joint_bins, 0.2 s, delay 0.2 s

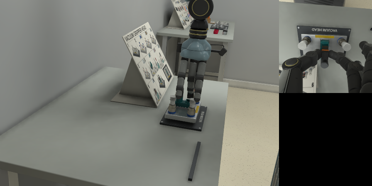R joints -11 79 4 138 1 -37 -87, 303 88 115, -1 5 -100, -14 99 5, 12, tips 0 -20 174, 30 94 176, 0 15 176, -30 94 176. Torso joints 909. Base. Camera 49 1141 488, 37 -86 -35, -91 -41 5

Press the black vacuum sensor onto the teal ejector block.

128 130 128 126 128 128 128 0 128 128 128 128 128 128 128 128 128 128 128 128 128 128 128 128
